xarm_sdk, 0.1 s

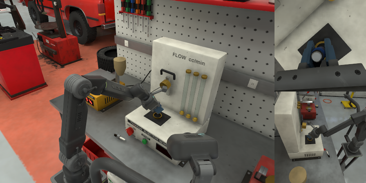R 480 -82 177, 55 -34 -77, -53 -85 0, 21. Camera -199 -551 815, 62 57 -54, 68 -73 0
arm.set_servo_cartesian([479.9, -81.5, 176.7, -179.9, -40.1, -32.0])
arm.set_gripper_position(190)

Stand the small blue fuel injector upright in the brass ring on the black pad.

arm.set_servo_cartesian([479.2, -82.2, 174.6, -180.0, -40.0, -32.0])
arm.set_gripper_position(0)
